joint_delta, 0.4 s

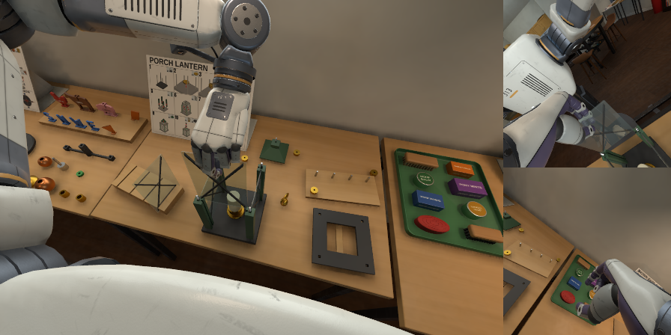R joints 90 101 -80 131 76 -66 35, 416 -407 1107, 0 0 -100, 100 -2 0, 22, tips 15 21 124, 15 73 125, 6 43 74, -10 40 66, -21 40 59. L joints 115 35 -111 111 148 -97 -116, 330 137 1125, -14 0 -99, 99 -7 -14, 0, tips 15 -39 125, 24 -54 126, 7 -52 126, -10 -43 56, -22 -41 51. Torso joints 753. Base. Head 14 55. Camera 120 17 1454, 56 14 -82, 24 -97 0

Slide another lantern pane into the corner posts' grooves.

R500500500500500499500499t500500500i500500500m500501500r500500499l500500500 L492502495502490509494500t500491497i500504498m499506498r500500500l500500500 B500500500
